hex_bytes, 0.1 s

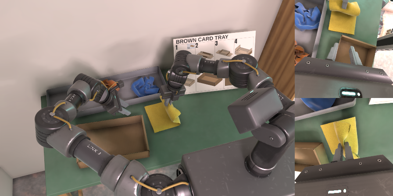R 77 1113 823, -18 98 0, 93 17 32, 9. L -116 1045 743, 55 82 15, 26 0 -96, 36. Base. Camera 1203, -2 79 61, 100 2 0

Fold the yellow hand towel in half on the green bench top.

7FD7A284C800800800F30800800800800800800AC9800800800
